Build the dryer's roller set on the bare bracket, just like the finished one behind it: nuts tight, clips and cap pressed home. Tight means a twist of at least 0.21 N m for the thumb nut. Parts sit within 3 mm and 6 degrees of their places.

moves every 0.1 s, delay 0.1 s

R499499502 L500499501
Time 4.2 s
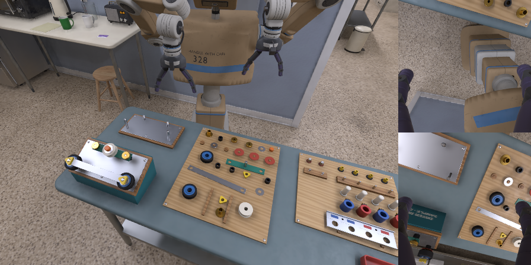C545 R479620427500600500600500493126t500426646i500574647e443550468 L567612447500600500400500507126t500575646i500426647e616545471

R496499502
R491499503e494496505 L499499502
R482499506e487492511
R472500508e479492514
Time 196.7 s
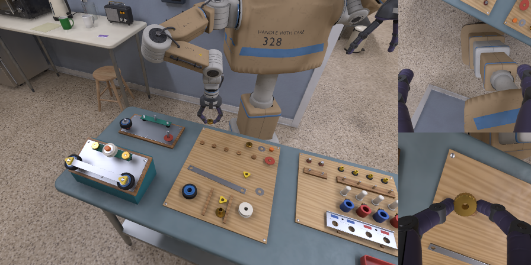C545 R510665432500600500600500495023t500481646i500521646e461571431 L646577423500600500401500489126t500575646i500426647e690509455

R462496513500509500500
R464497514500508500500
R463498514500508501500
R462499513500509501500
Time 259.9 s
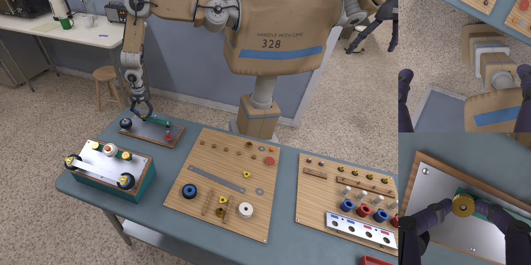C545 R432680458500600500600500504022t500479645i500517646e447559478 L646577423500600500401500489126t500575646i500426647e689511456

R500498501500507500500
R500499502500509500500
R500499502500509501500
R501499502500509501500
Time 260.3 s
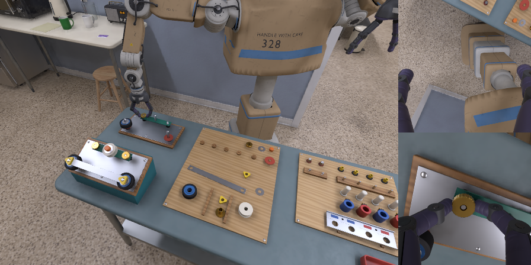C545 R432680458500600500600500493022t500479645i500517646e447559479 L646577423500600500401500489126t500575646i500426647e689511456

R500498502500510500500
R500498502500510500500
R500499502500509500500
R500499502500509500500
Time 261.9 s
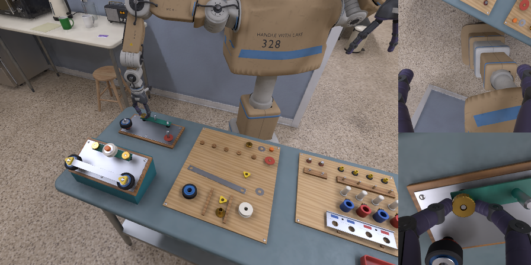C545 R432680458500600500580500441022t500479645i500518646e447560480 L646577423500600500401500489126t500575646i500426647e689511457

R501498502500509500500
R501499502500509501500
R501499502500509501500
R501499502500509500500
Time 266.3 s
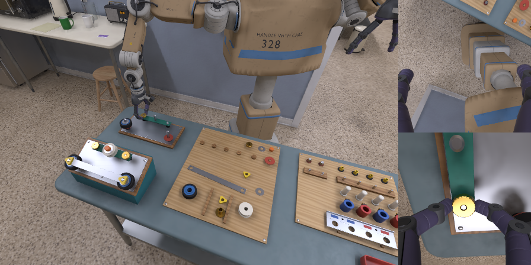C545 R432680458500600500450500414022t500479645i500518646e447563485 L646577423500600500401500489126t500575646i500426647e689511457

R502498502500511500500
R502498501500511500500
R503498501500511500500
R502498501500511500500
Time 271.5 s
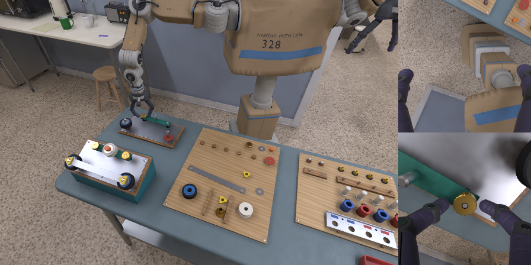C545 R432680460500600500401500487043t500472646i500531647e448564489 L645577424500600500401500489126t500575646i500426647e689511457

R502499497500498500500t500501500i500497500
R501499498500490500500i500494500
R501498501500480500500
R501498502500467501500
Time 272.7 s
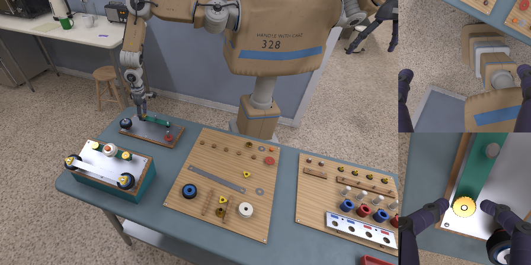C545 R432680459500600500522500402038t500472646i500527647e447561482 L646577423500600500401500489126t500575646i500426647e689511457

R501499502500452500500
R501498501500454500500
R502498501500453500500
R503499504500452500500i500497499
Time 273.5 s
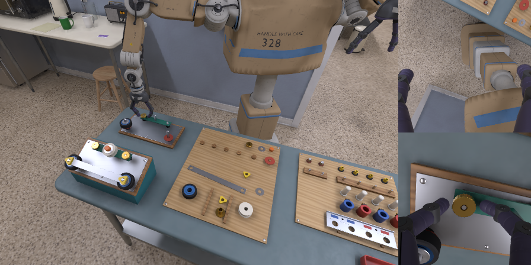C545 R432680459500600500600500501037t500472646i500526646e447558478 L646577423500600500401500489126t500575646i500426647e690510456

R501498501500453500500
R501498501500452500500i500501501
R501498501499453500500
R501499501500453500500
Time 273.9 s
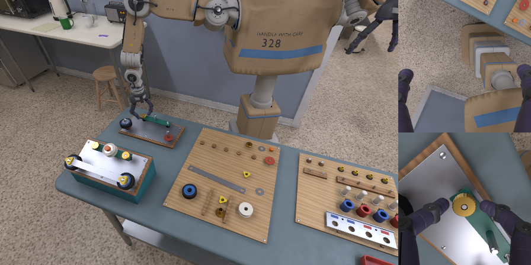C545 R432680458500600500575500566038t500472646i500527647e447557476 L646577423500600500401500489126t500575646i500426647e690510456

R501499501500452500500
R501498501500454500500
R501497501500452501500e501499500
R501498501499452500500
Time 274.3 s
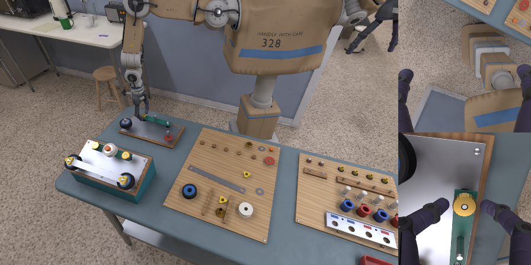C545 R432680458500600500503500600038t500472646i500528647e447557474 L646577423500600500401500489126t500575646i500426647e689511457

R501498501499455500500
R500498502500463500500
R501499501500473500500
R501499500500486500500
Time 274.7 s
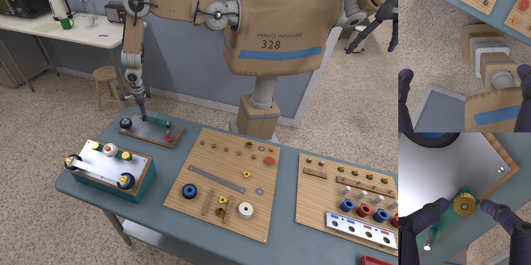C545 R432680458500600500455500589038t500472646i500528647e447556473 L646577423500600500401500489126t500575646i500426647e689511457

hold
hold
Rt500505500i500494500
hold
Rt500505500i500494500
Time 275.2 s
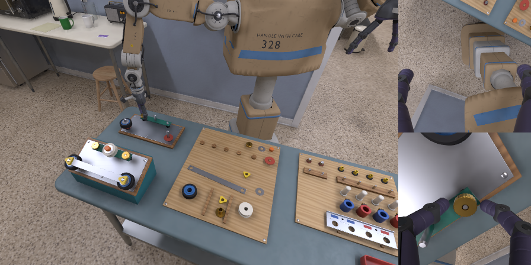C545 R432680458500600500454500589033t500475646i500525647e447557473 L646577423500600500401500489126t500575646i500426647e689511457

Rt500506500i500494500
Ri500499500
Rt500501500i500497499
Rt500510496i500483493
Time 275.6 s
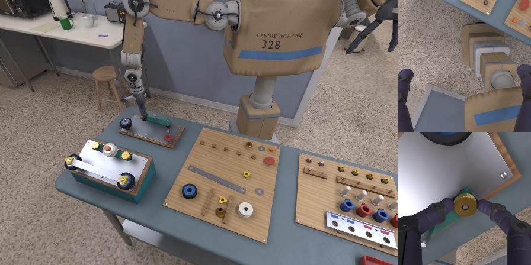C545 R432680458500600500454500589026t500480646i500522647e447556473 L646577423500600500401500489126t500575646i500426647e689511457

Rt500519492i500469486
Rt500526487i500460478
R501498501t500525488i500460479
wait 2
R501498501499505500500
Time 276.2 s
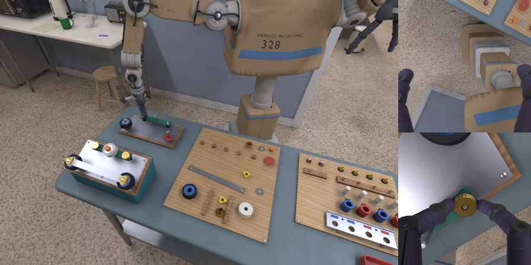C545 R432680458500600501455499589025t500481646i500522647e447557473 L646577423500600500401500489126t500575646i500426647e689511457

R501498501499511500500
R502498501499514500500
R503498502499514500500
R503498502499514499500
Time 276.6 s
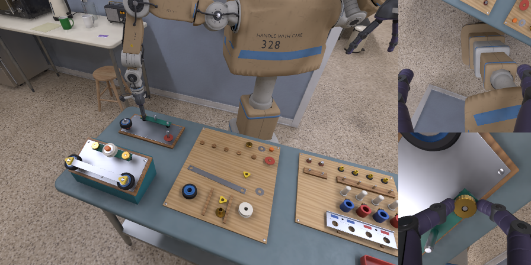C545 R431680458499600500473500596025t500481645i500522647e447556473 L646577423500600500401500489126t500575646i500426647e689511457

R502498502499514499500
R501498501500511500500
R501498501500507500500
R500498501499505500500
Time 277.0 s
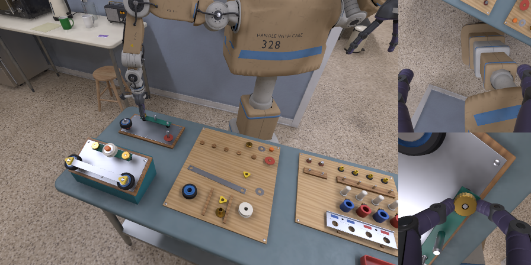C545 R432680458500600500487500599022t500481645i500520646e447557473 L646577423500600500401500489126t500575646i500426647e689511457

R500498501499505500500
R500498501500505500500
R500498501500506500500
R501498501500509500500
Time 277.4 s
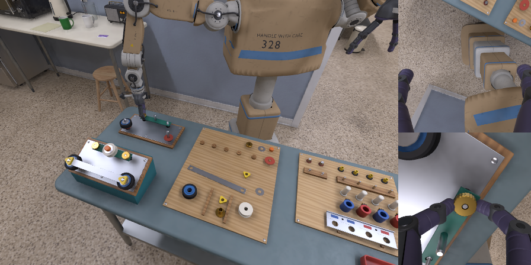C545 R432680458500600500493500600022t500481645i500520646e447557473 L646577423500600500401500489126t500575646i500426647e689511457

R501498501500512500500
R500498501499514500500
R500498501499514500500
R500498501500514500500
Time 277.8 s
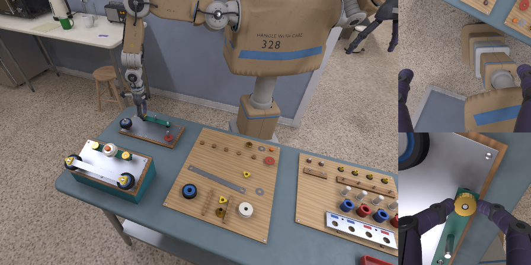C545 R432680458500600500514500599022t500481645i500520646e447557474 L646577423500600500401500489126t500575646i500426647e689511457

R500498501500514500500
R500498501500515500500
R500498501500514500500
R500498501500510501500
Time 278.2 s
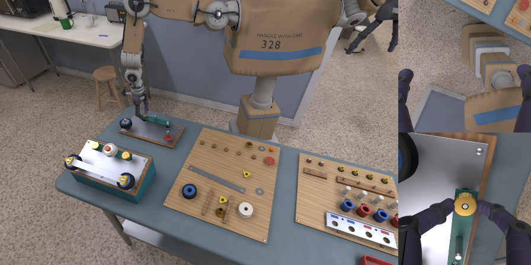C545 R432680458501600500532500595022t500481645i500520646e447557474 L646577423500600500401500489126t500575646i500426647e689511457

R499498502500507501500
R498498502500506500500
R498498502500505500500
R498498503500504501500
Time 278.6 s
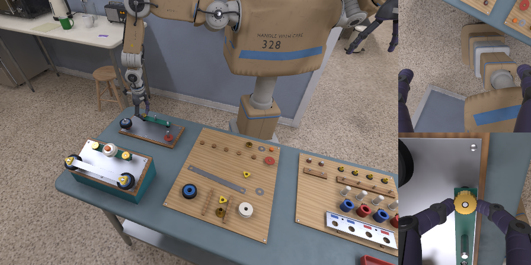C545 R432680458501600500540500591021t500481645i500519646e447557474 L646577423500600500401500489126t500575646i500426647e689511457

R498498503500505501500
R498498503500509501500
R498498503500512501500
R497498503500510501500i500465481
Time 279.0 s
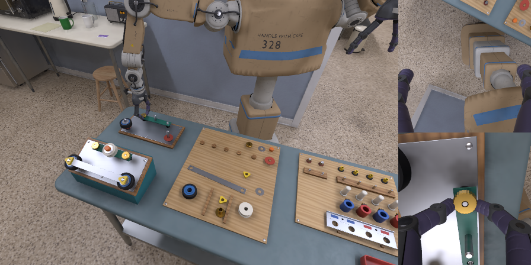C545 R433680458501600499551500586021t500481645i500519646e447557475 L646577423500600500401500489126t500575646i500426647e689511457

R497498503500507501500
R497498504500506501500
R497498504500505501500e499501504
R497498504501505501500
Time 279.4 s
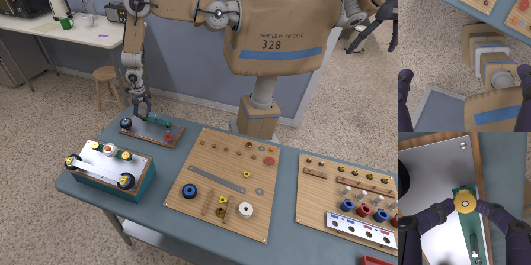C545 R432680457501600499558501582021t500481645i500519646e447557475 L646577423500600500401500489126t500575646i500426647e689510457

R497498504501506501500
R497498504500506501500
R497498504500505501500
R497498504501505501500
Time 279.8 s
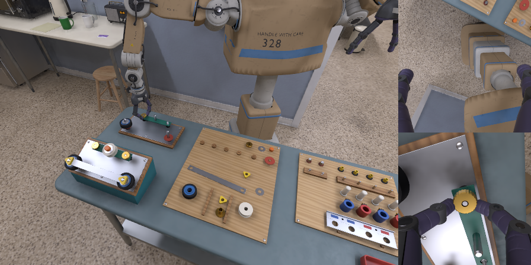C545 R432680457500600499564500577021t500481645i500519646e447558476 L646577423500600500401500489126t500575646i500426647e689510456

R497498504501505501500
R497498504500505500500
R497498504500506500500
R497498504500510501500
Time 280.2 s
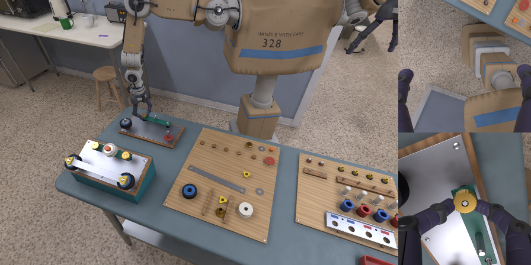C545 R432680457501600499569500573020t500482645i500519646e447558476 L646577423500600500401500489126t500575646i500426647e689510456

R497498505501513501500
R496498506501510501500
R496498507501507501500
R496498507501505501500
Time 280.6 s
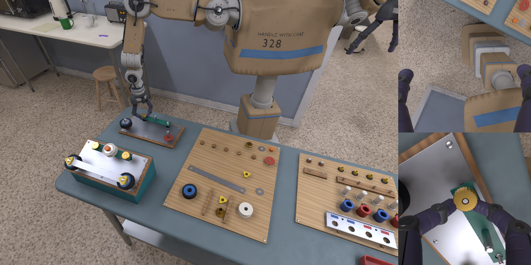C545 R433680456501600499579500561017t500483645i500517645e447558476 L646577423500600500401500489126t500575646i500426647e689510456

R496498508501505501500
R496498508501505501500
R496498508501506502500
R496498508501509502500
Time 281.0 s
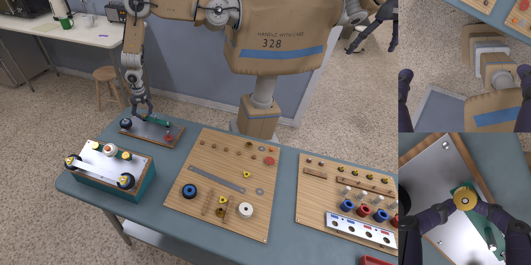C545 R433680456501600498583500556017t500483645i500517645e447558476 L646577423500600500401500489126t500575646i500426647e690510456

R496498509501512501500
R496497509502510501500
R495497511502507501500
R495497512502506501500
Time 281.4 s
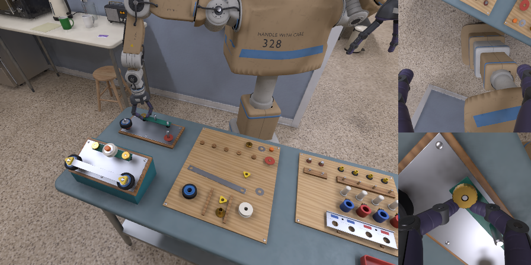C545 R433680455501600498590500545010t500486644i500513644e447558476 L646577422500600500401500489126t500575646i500426647e690510456

R495497512502505501500
R495497513502505501500
R496497513502506501500
R496497513502509502500
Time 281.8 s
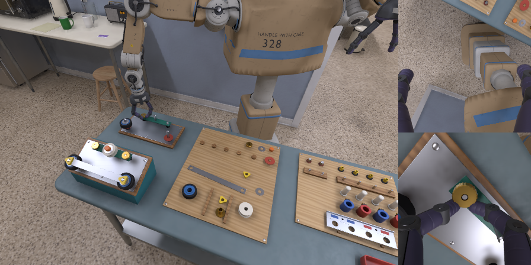C545 R433680455501600497593500536009t500486644i500512644e447558476 L646577422500600500401500489126t500575646i500426647e690510457

R496497513502512501500
R496497514503514501500
R496498516503515501500t500519491i500474485
R496497517503515501500
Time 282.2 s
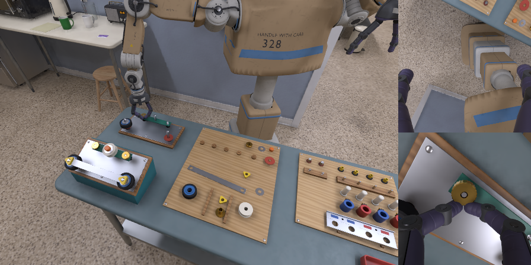C545 R433680454501600497599500517000t500491642i500506642e447558477 L646577422500600500401500489126t500575646i500426647e690510457

R497497517503514501500
R497497518503514501500
R499498519503514500500t500516492i500478488
R500498519503515500500t500517491e500502504
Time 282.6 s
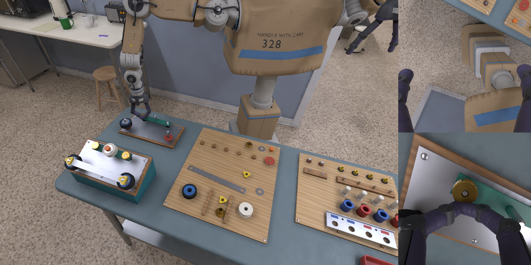C545 R432680454500600496600500499000t500493642i500500640e447558477 L645577422500600500401500489126t500575646i500426647e690510457

R501498519504515500500
R501499519504514500500t500518490i500479487
R501499519504513500500t500519490
R501499519504511500500
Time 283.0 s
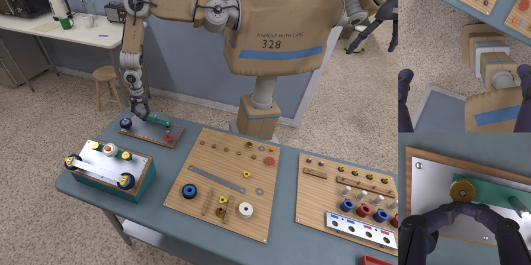C545 R431680454500600497597500477000t500494643i500500641e447559479 L645577422500600500401500489126t500575646i500426647e690510457

R502499520503508500500
R503499519503506500500t500519490i500477486
R503499519504505499500
R503500519504505499500t500499503i500505506
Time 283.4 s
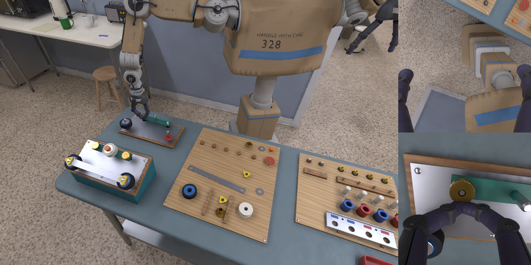C545 R431680454500600497595499470000t500494644i500501641e447559479 L646577422500600500401500489126t500575646i500426647e690510457

R503500519503505500500t500500502i500504505
R503500519503506500500t500501502
R504500519504505499500t500507497i500490495
R505500518504505499500t500516491i500475485
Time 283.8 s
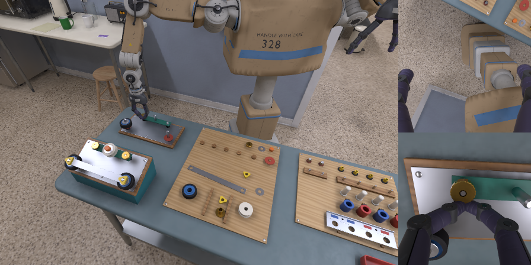C545 R430680454499600497593500463000t500496645i500505646e447559479 L645577422500600500401500489126t500575646i500426647e690510457

R506500518503505499500t500523485i500465475
R506499518503505499500
R507499518503506499500i500467477
R507499518504509499500
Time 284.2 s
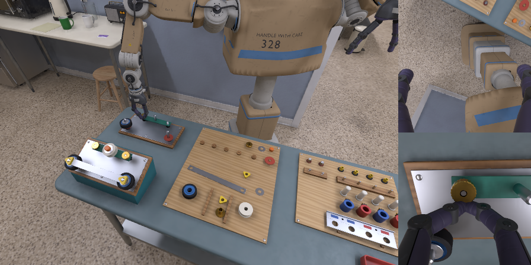C545 R430680454499600496590500456000t500497645i500503646e447559479 L645577422500600500401500489126t500575646i500426647e691510457

R507499518504512499500
R507499518503514498500
R508499518503514498500
R508499518503515498500
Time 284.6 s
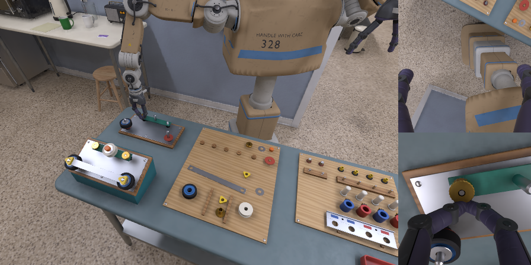C545 R430680454498600496578499438000t500497644i500504646e447559480 L645577422500600500401500489126t500575646i500426647e691510457

R509500518504514498500
R509500518504510499500t500521487
R510500518503507499500
R510500518503506498500i500466476 L502499503
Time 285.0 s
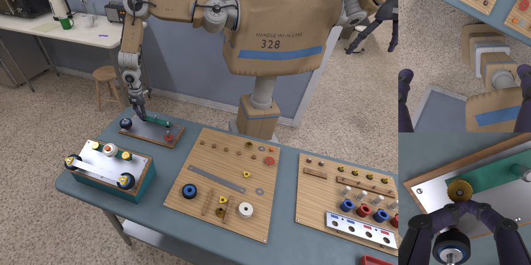C545 R429680454498600497569499428000t500498644i500505646e447559480 L645577422500600500401500489126t500575646i500426647e691511457

R510500518503505498500
R511500518503505498500
R511500518503505498500
R511500518503505498500
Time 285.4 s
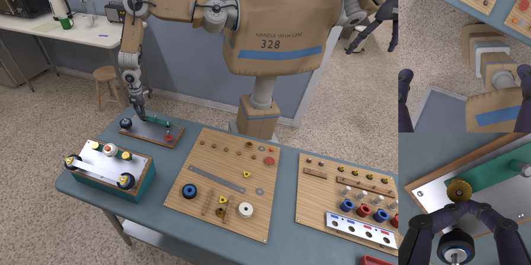C545 R429680454498600497564499423000t500499644i500505646e447559480 L645577422500600500401500489126t500575646i500426647e691511457

R502498502500500500500
hold
hold
hold
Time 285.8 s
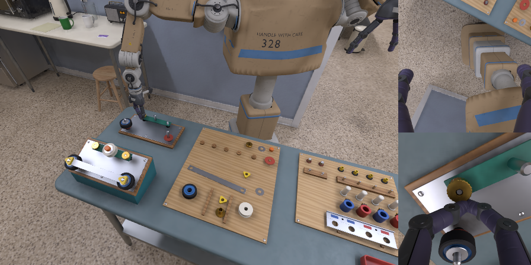C545 R429679454497600496565499424000t500498644i500505646e447559480 L646577423500600500401500489126t500575646i500426647e690510457

hold
R502499502
R502498501t500514491i500473482
Rt500495498i500495494
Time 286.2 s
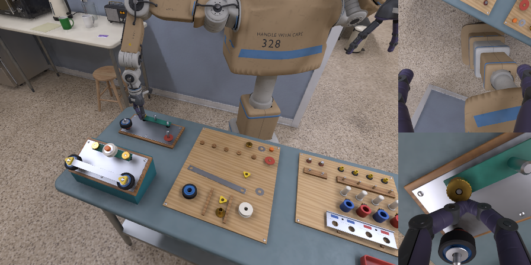C545 R429679454498600496565499424000t500497644i500504646e447560479 L646577423500600500401500489126t500575646i500426647e690510456

Rt500477502i500518500
R501499502500502500500t500478502i500525501
R501499504500505500500t500476503
R502499505500508500500t500482501i500513501
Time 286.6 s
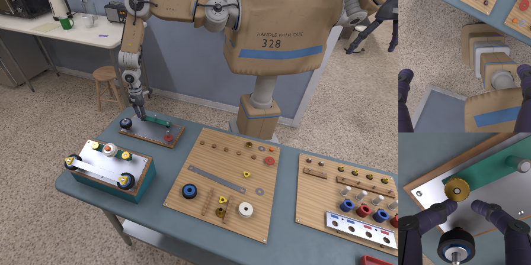C545 R429679454498600497561499421037t500473646i500526646e447560479 L646577423500600500401500489126t500575646i500426647e689510456

R503498505501511499500t500494500
R503499504501513499500
R503499504500514500500t500503500
R503499505500514499500
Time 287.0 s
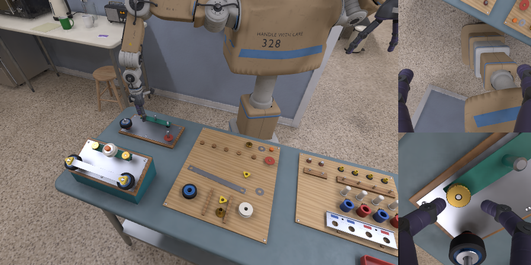C545 R430680456498600498546499411042t500469646i500528646e447560480 L646577423500600500401500489126t500575646i500426647e689510456

R503499505501514499500
R503499505501514499500
R504499505500514499500
R503499505500513500500
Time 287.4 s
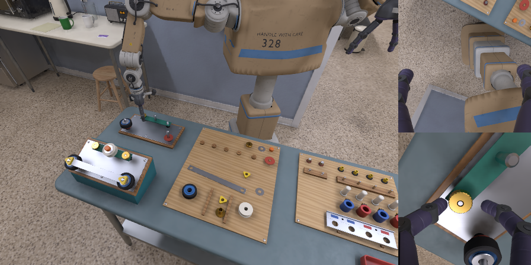C545 R431680457499600499526499403041t500470646i500528646e447560481 L646577423500600500401500489126t500575646i500426647e689510456

R502499505501513500500
R502498504501510499500
R502498503500506499500
R501498502500503500500
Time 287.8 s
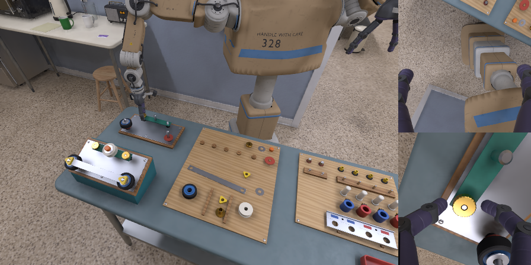C545 R432680459500600500511500401041t500470646i500528646e447560481 L646577423500600500401500489126t500575646i500426647e689510456

hold
hold
Rt500505500i500495500
hold
Rt500505500
